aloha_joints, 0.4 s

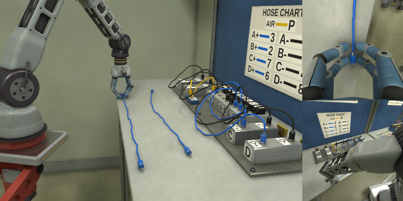R joints 29 25 114 -1 40 -148, 736 -243 15, 0 -1 -100, -48 88 -1, 11, tips 18 -14 146, 18 13 147, -18 15 147, -18 -14 147. Torso joints 330. Base. Camera -469 -620 402, 93 18 -32, 19 -98 0
[0.512, 0.441, 1.995, -0.009, 0.701, -2.580, 0.09, 0.018, -0.014, 0.146, 0.018, 0.013, 0.147, -0.018, 0.015, 0.147, -0.018, -0.014, 0.147, 0.330, 0.000, 0.000, 0.000]

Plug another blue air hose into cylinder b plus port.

[0.512, 0.443, 1.996, -0.011, 0.700, -2.579, 0.00, 0.018, -0.007, 0.147, 0.018, 0.006, 0.147, -0.018, 0.014, 0.147, -0.018, -0.013, 0.147, 0.330, 0.000, 0.000, 0.000]
